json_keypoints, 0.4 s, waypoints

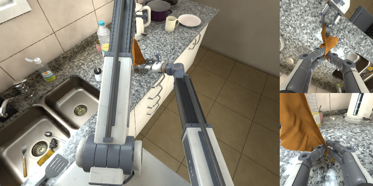R 598 435 965, 8 93 -36, 99 -10 -4, 0, tips 0 -5 147, 12 6 147, -12 5 148. L 545 497 1153, 0 0 -100, -87 -50 0, 0, tips 0 6 146, 12 -4 148, -12 -5 147. Camera 19 45 1634, 46 34 -82, 60 -80 0
{"right": {"points": [588.5, 323.7, 1008.1, 587.9, 436.4, 965.5, 607.8, 434.4, 964.7], "thumb": [0.0, -5.5, 147.1], "index": [11.5, 6.2, 147.4], "middle": [-11.5, 5.3, 148.4]}, "left": {"points": [545.4, 497.7, 1273.4, 536.6, 492.4, 1153.4, 554.0, 502.4, 1153.4], "thumb": [0.0, 6.0, 146.4], "index": [11.5, -4.2, 148.0], "middle": [-11.5, -4.9, 147.5]}}

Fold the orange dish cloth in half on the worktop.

{"right": {"points": [586.8, 319.0, 1024.5, 586.6, 428.7, 974.8, 606.5, 426.7, 974.4], "thumb": [0.0, 1.9, 143.5], "index": [11.5, 1.7, 145.1], "middle": [-11.5, -1.6, 145.4]}, "left": {"points": [546.9, 503.0, 1272.7, 537.8, 498.0, 1152.7, 555.5, 507.2, 1152.7], "thumb": [0.0, -0.1, 143.7], "index": [11.5, 2.2, 145.4], "middle": [-11.5, 0.4, 145.0]}}
